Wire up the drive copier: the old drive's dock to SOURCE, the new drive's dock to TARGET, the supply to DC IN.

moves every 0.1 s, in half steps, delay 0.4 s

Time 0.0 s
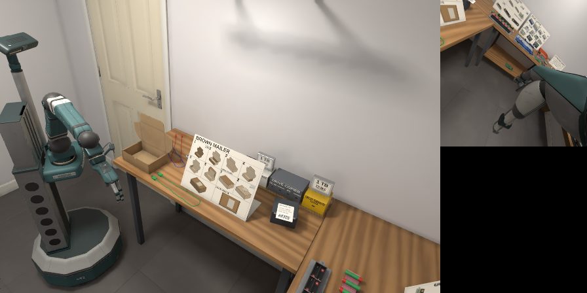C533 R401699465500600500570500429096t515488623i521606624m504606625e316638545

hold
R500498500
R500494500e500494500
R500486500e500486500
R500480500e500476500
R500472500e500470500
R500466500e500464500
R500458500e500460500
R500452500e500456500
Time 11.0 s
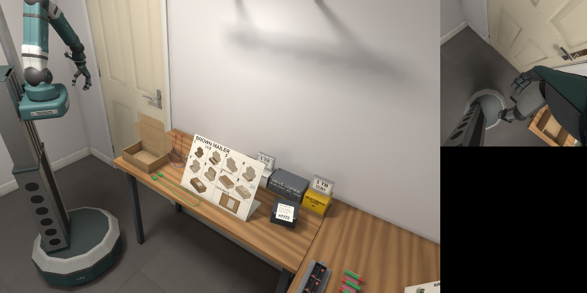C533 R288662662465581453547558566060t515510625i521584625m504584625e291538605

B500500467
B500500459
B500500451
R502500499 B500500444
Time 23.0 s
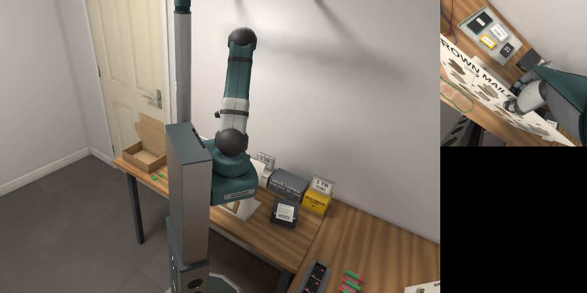C533 R520685531465581454547558566019t515530624i521563625m504565625e523547493

Rt500500501i500501501m500500501
Rt501506498i500497499m500499500
Rt502520492i499487495m500493498
Rt502523490i499486494m500492497
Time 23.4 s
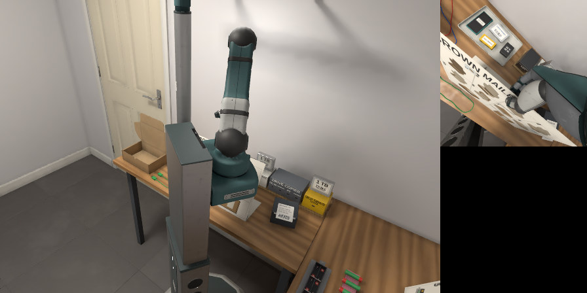C533 R520685531465581454547558566002t516540622i521555623m504559624e523547493

Ri500486494m500494497
Ri500485494m500494498
Rt503521490
Rt502522490i498485494
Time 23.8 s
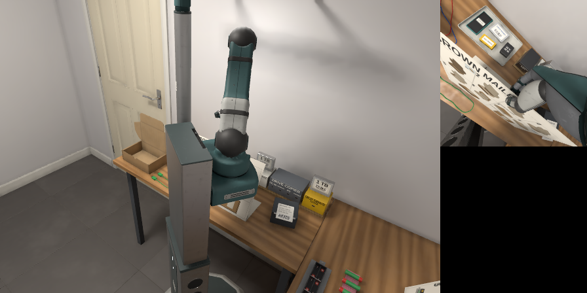C533 R520685531465581454547558566000t516541622i520554623m504556623e523547493

Rt502523489i499485493m501494497
hold
R500492500
R500480500
R500468500
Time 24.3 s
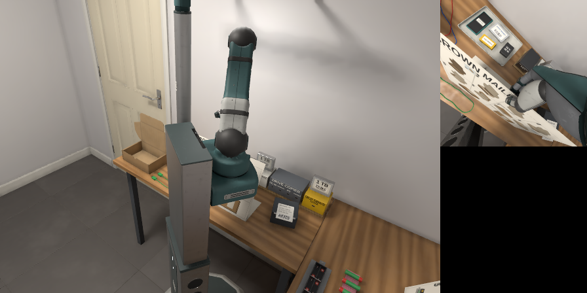C533 R520685531465581454547558566000t516541622i520553624m504554624e523547493

R500458500
R500444500
R500434500
R500428500t505524489
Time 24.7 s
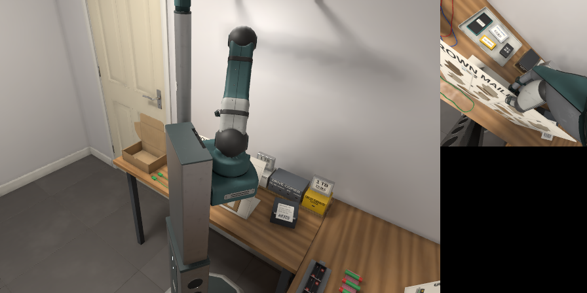C533 R520682531465581454547558566000t517541623i524553624m505555624e523546492

R502430499
R500430500
R500434500
R500446500
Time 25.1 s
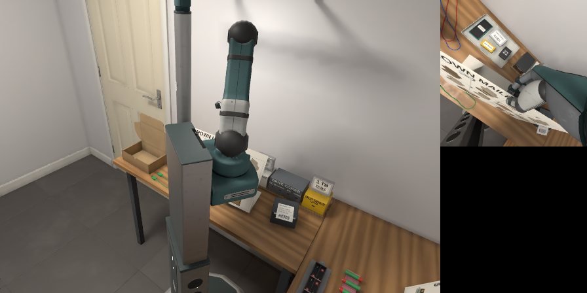C533 R520671531465581454547558566000t514541622i524552623m505556624e522541483

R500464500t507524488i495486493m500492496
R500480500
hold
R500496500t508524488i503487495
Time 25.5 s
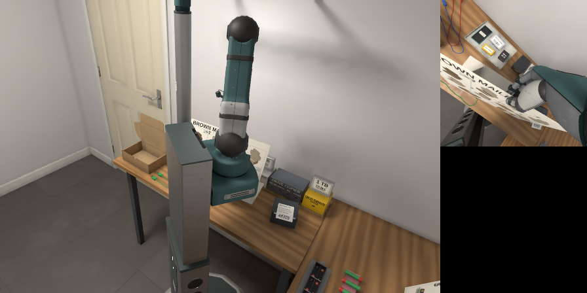C533 R520657531465582454547558566000t514541623i524552623m505556624e521536471

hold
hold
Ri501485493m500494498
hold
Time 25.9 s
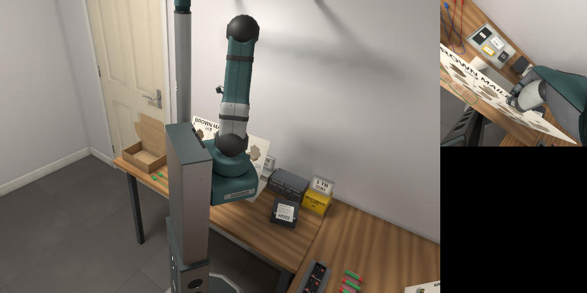C533 R520654531465581454547558566000t514541623i517553623m504554623e521535468

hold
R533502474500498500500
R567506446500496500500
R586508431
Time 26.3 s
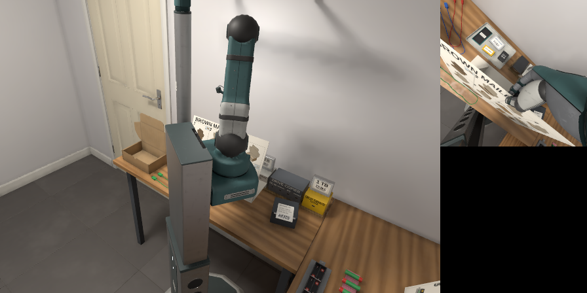C533 R520654531465581454547558566000t517540623i521553624m504554624e521535468

R588506431499496498500
R588504437
R589502438
R592500439497496500500
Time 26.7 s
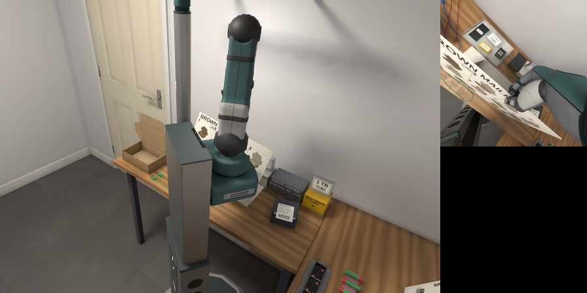C533 R528655524466582453547558567000t517540623i522552624m504554624e522534465

R593498438
R593498441499496498500t503525488i497485493m500496498
R593498445
R595500444499496498500
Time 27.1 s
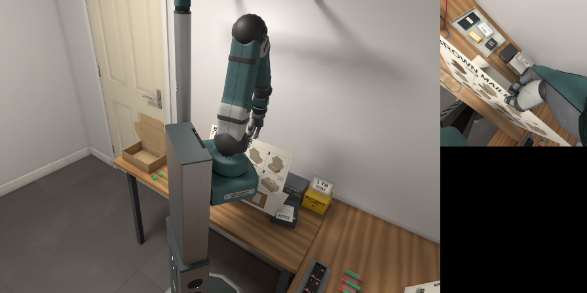C533 R546656511467582453546558567000t518540623i522553624m504553623e525533459

R598500444i502486494
R598498444497496500500
R595498444
R595498444499496498500
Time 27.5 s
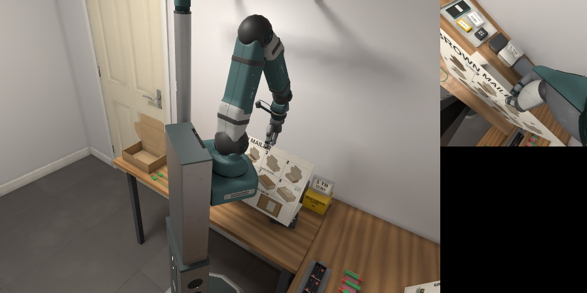C533 R563655501468582452545558568000t516540623i517553624m504554624e529533457

R596500445499496498500
R596500445499494498500t503524488i502484493
R596498445
R595498444498496501500
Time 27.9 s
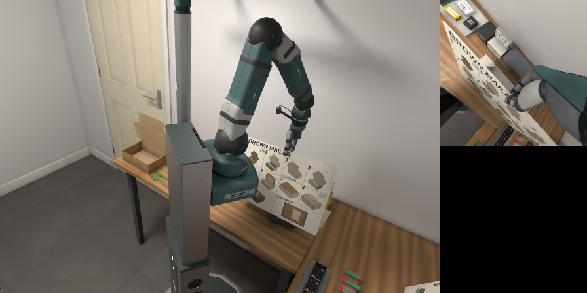C533 R584656488469581450544558568000t517541623i517553624m504553623e536535457

R595498444
R596500445498498501500
R597498447498498501500
R598498451500498503500t502524488
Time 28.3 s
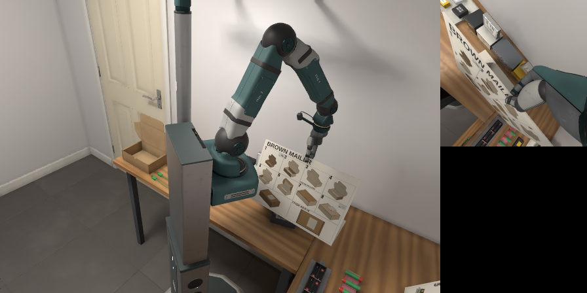C533 R604655478471581449543558569000t516541623i517554624m504553623e546538457

R600500455500498503500
R601500459500498503500
R602500461500498503500
R604498462498500504500
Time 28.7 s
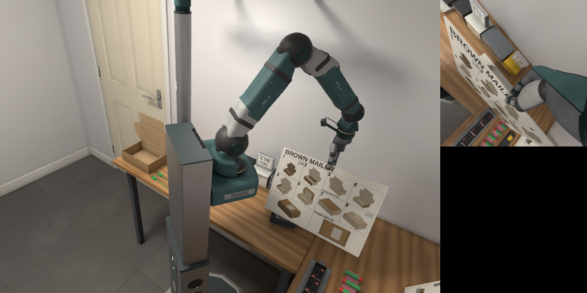C533 R623655467470580448541560569000t516541623i517554624m504553623e559543455

R603500465498500504500
R601502466500500503500t501524488i503483492m500497499
R600504465500500503500
R598512461499500506500
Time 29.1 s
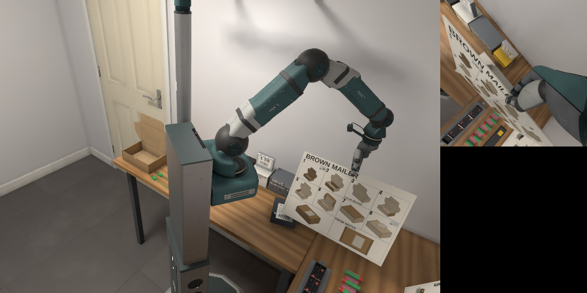C533 R641656459469579448539561569000t516541623i517554624m504553623e573553453

R592522461499500506500
R573544467
R549560479498500501500t500524488i500485493
R526568491500500500500
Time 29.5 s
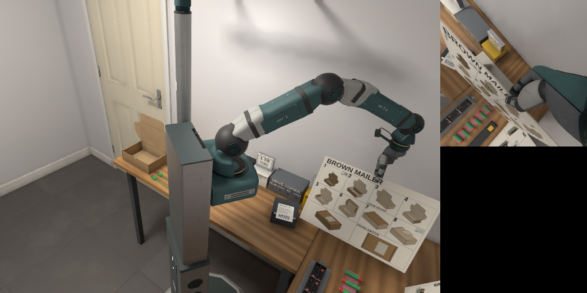C533 R662656452466578448537562569000t516541623i519554624m504553623e588569451

R510568497
R503558500
R501546502i495487494m501495498
R504534502499498498500
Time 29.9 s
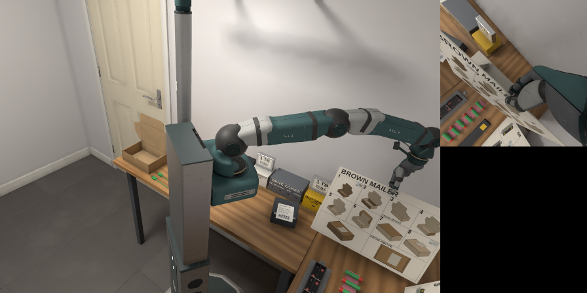C533 R678666445463577448535564569000t517540623i523553624m504554624e601596448

R507530503499496496500
R515524504500492490500i499485493m500494497
R521518505499490486500
R518510504499490486500
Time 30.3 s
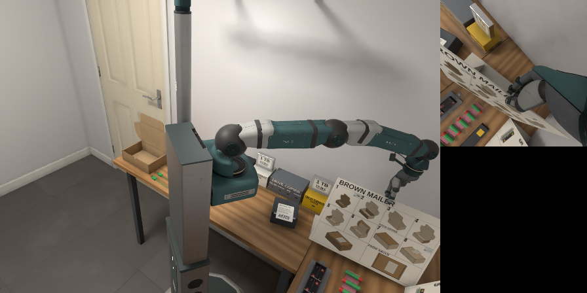C533 R679678445463577448536563569000t515541623i522553624m504555624e603606447

R512506503500494490500t502519492i496488495m500495498
R507506503t500508497i497495498m500499499
R506506501t499500500i499502501m500502501
Rt500498499i500505500m500504500
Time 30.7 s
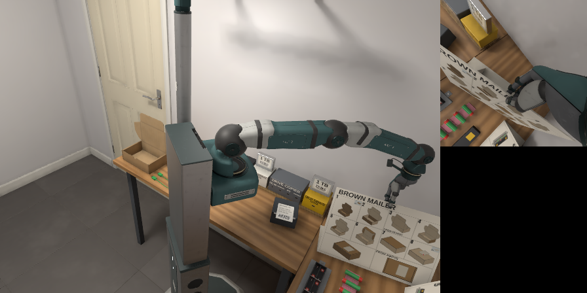C533 R683683445472580447536560571000t515540623i525552624m504555624e603607448

Rt500499499i501505500m500504500
hold
Rt500496500i501506501m500505501
Rt500481500i500518501m500517501
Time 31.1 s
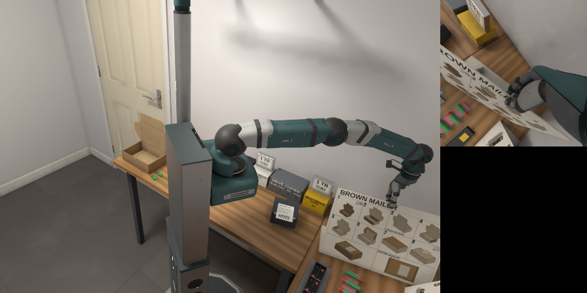C533 R684683445475581446537559572001t515537624i524552624m504555624e603605448

Rt500478500i500518501m500517501
Rt500485501i498514501m500513501
Rt500495501i497506501
hold
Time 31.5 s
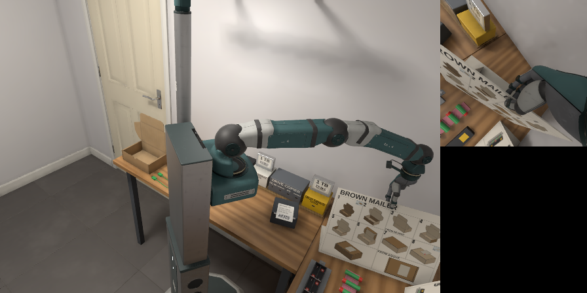C533 R684683445475581446537559572011t515534623i525559624m504560624e603606448

Ri498501500
hold
hold
hold
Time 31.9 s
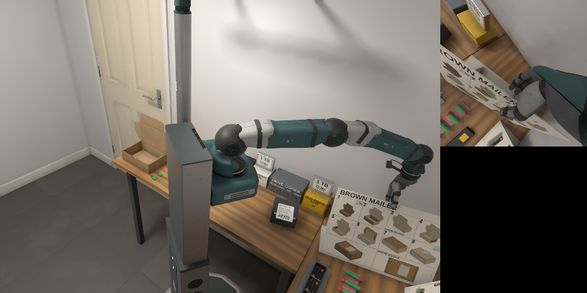C533 R684683445475581446537559572045t515516624i523576626m504576625e603606448

R500474507499498498500t500499500i500501500m500502500
R501446514t500498500i500502500m500503500
R490430524499504496500i500502500
R474436529501512494500
R451452531503526488500
R429468531504538482500
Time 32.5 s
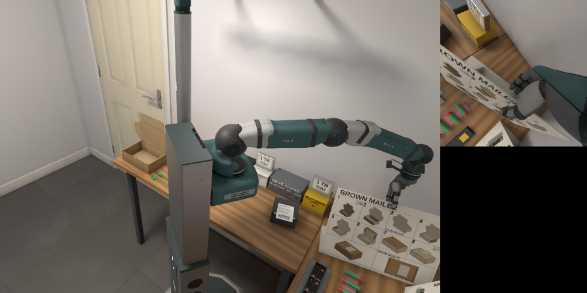C533 R684682446476581446537559572046t515516624i521577626m504577626e602604448

R410480533509546479500
R396486538511552477500
R390492540515556477500
R386494540520556476500
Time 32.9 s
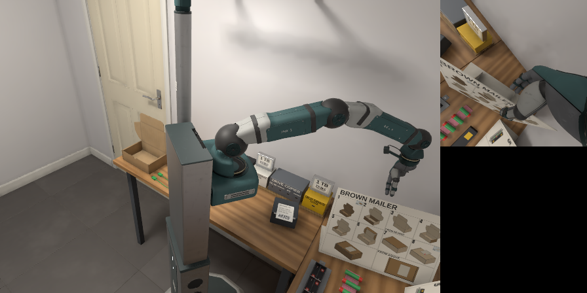C533 R681671451476582448542557570049t515515624i521579626m504579626e597585450

R384498541522554476500
R384500541526552478500
R386502540529550479500
R386506540533548481500
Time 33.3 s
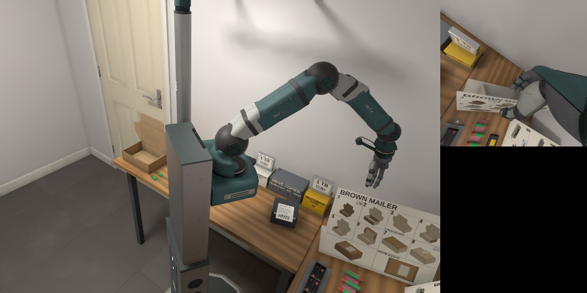C533 R660667459474590465576541551049t515514624i521579626m504579626e580559452

R388520539536544481500
R394538537537540483500
R415560539535534487500
R446584541532526489500
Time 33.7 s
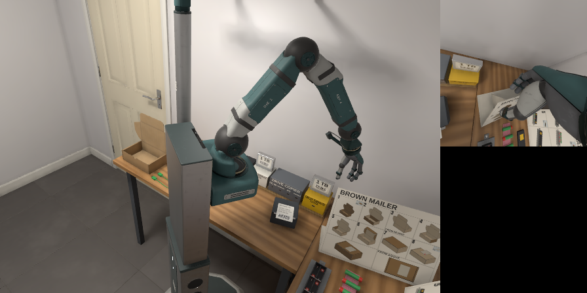C533 R637666468482598491595519524050t515514624i521579626m504579626e561544452

R466600539529520492500
R470608534524516492500
R460610524521512495500
R448608513519510496500
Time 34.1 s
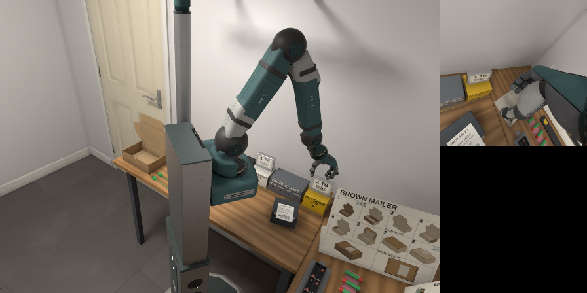C533 R616673476496598519600504499050t515514624i521579626m504579626e555541454

R437602506518510494500
R431598500516510496500
R442580498515508497500
R461558501510504497500
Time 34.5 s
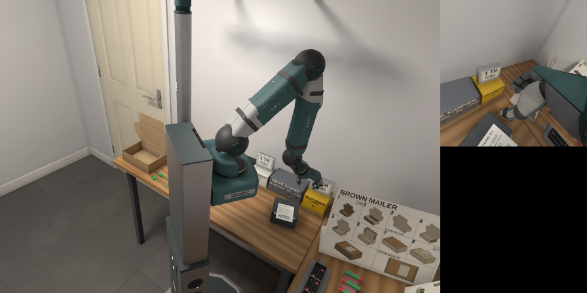C533 R609694483504593536599501487050t515514624i521579626m504579626e577558464

R482534503506502498500
R494516502
R498504501
hold
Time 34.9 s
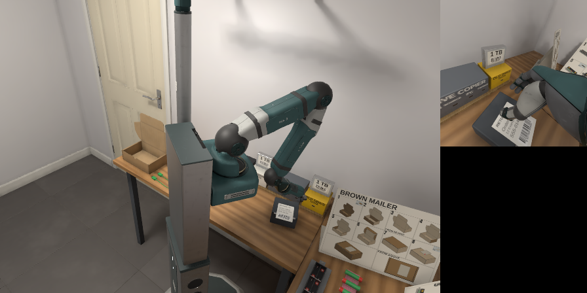C533 R597714484509588546598500481050t515514624i521579626m504579626e592586473

hold
Rt500498501i500503500
Rt500487501i500517498m500509500
Rt500469496i500534491m500526495
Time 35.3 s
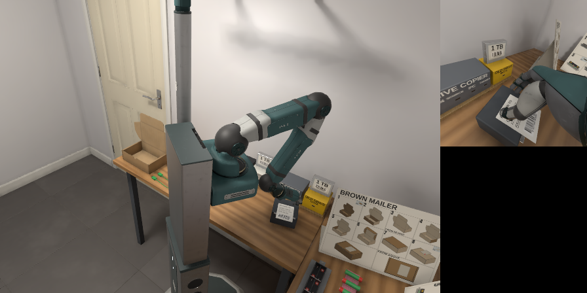C533 R594718485510587549598500480050t515514624i521579626m504579626e594594475

Rt500458486i500542484m500537490
Rt500464483m501540484
Rt499479486i500519489
Rt500491491
Rm500505497
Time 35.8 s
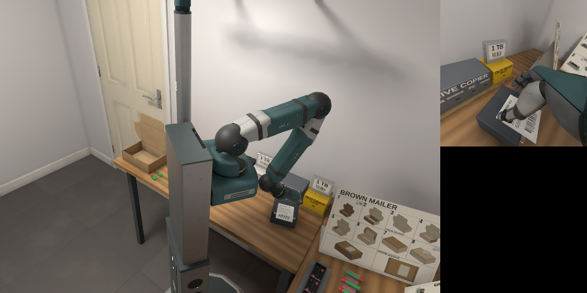C533 R595718485510587549598500480065t515507626i521589625m504584626e594594475

hold
R503516498500502500500t501500500i500499500m499500500
R508546497m500499500
R510564497500502500500t500501501i500499501m500498501
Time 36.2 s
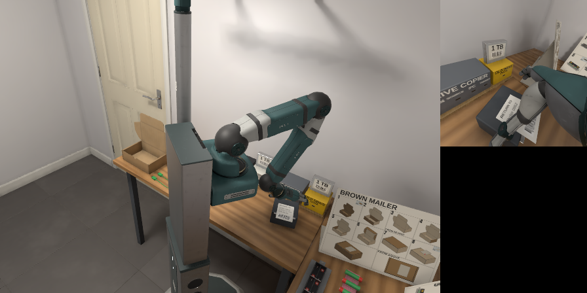C533 R595718485510587549598500480096t514465608i521628608m504628610e594594475

R509564499500502500500t500504503i500497502m500497501
R504548499t500501501i499500500m500499500
R500530497t500505504i500497502m500498501
R500514497t500501500i500501500m500501500
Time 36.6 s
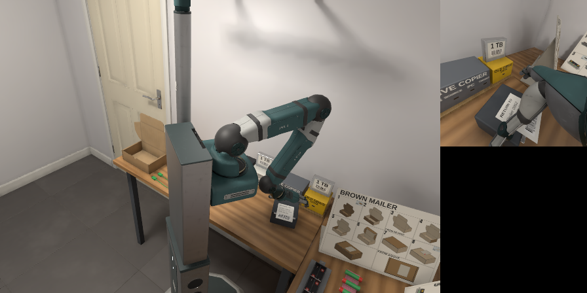C533 R595720484510587549598500479096t515464607i521629607m504630609e596598475

Rt500504503i500497502m500499501
Rt500502502i500499501
hold
Rt499503502i500499501m500499501
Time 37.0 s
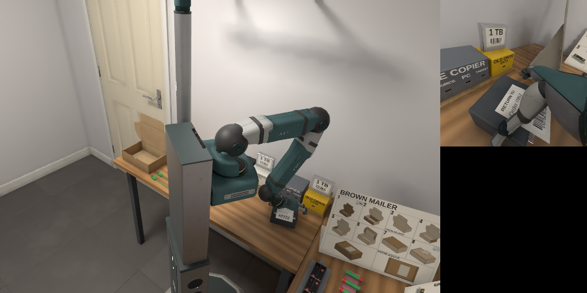C533 R596733484511587549598500479096t515467609i521627609m504628610e597609475

Rm500498501
Ri500498501
Rt499503502m500499501
hold
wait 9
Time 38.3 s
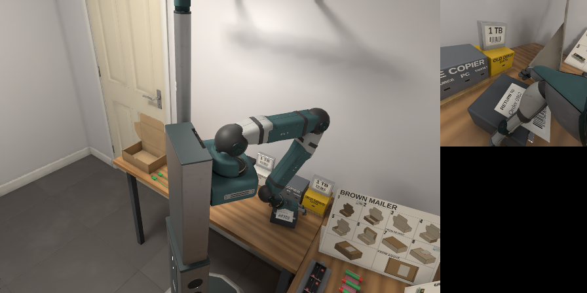C533 R596733484511587549598500478096t516469611i521623611m504625612e598609475

hold
hold
hold
hold
hold
hold
hold
hold
hold
hold
hold
hold
hold
hold
hold
hold
hold
hold
hold
hold
hold
hold
hold
hold
hold
hold
hold
hold
hold
hold
hold
hold
hold
hold
hold
hold
hold
hold
R501502502
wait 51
R496500501
R490500503499496498500
R485502503m500499501
R485502503500498500500t500501501
R491500501t500502501i500499501
R496498501t500502502i500498502
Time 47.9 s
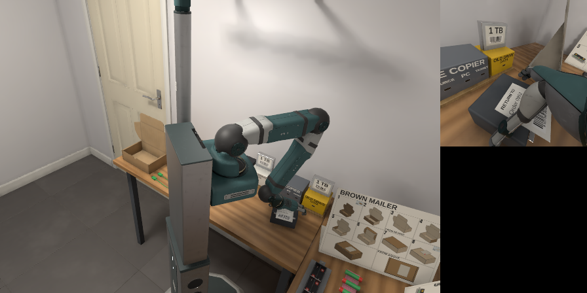C533 R596733484510587549598500478096t516469611i521623611m504625612e597609476

Rt500501501i500499502m500496503
Ri500498503m500496504
Rt500500501i500497503m500496504
Rt500501501i500495504m500496504
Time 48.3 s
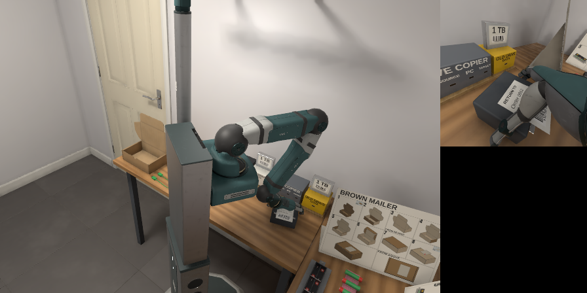C533 R593733485510587549598500480096t515472613i521623612m504624613e597611477

Ri500499500m500495504
R500502500500500500500t500502501m500499500
R500502500t500503502
R504500499500502500500t500503502
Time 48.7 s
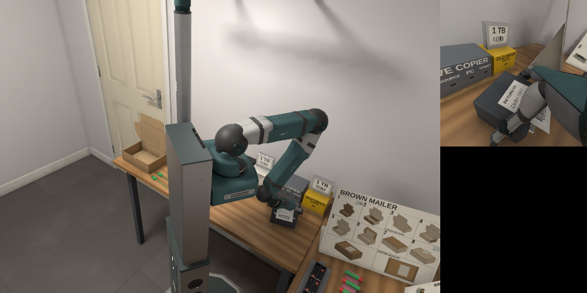C533 R593733485510587549598500480096t515473615i521622614m504620617e597611477

R509500499t500503502
R510500497500502500500t500503501
R510500497500502500500t500502501i500501500
Rt500506502i500496502m500497501
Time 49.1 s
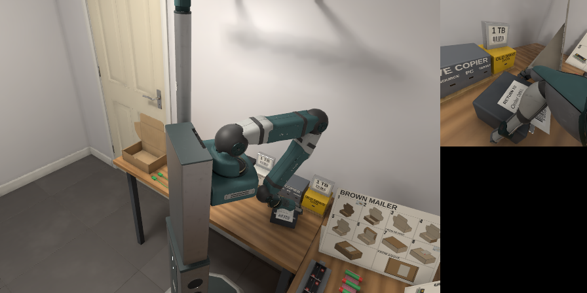C533 R593733485510587549598500480096t515476617i521621614m504619617e597611477

Rt500517506i500489505m500493502
Rt501528507i500483506m500490502
Rt500527508
Rt499526507i500489504m500495502
